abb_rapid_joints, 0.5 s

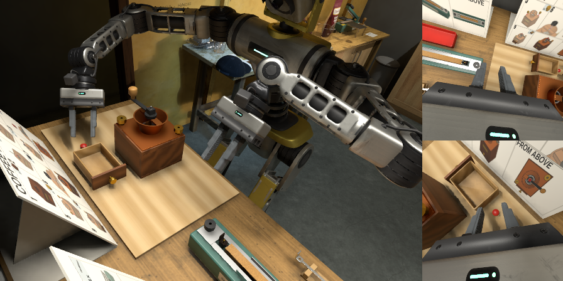R joints 72 60 -82 89 -75 48 -38, 542 -234 64, 35 54 -76, 84 -55 0, 40. L joints 91 50 -76 128 -117 92 75, 454 160 214, 60 -1 -80, -2 -100 1, 28. Torso joints 380. Base. Camera 854 452 643, -63 -49 -61, -70 70 16
T_ROB_R: MoveAbsJ [71.9,59.6,-81.7,88.8,-75.2,48.2,-38.2], vmax, fine, tool0;
T_ROB_R: g_MoveTo 39.5;
T_ROB_L: MoveAbsJ [91.2,49.6,-76.4,128.1,-116.7,91.7,74.7], vmax, fine, tool0;
T_ROB_L: g_MoveTo 28.2;
Set_torso [380.5];
Set_base [0.0,0.0,0.0];

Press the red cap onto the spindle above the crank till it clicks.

T_ROB_L: MoveAbsJ [90.6,52.7,-77.8,128.8,-124.0,100.3,87.4], vmax, fine, tool0;
Set_base [-0.1,0.0,0.0];
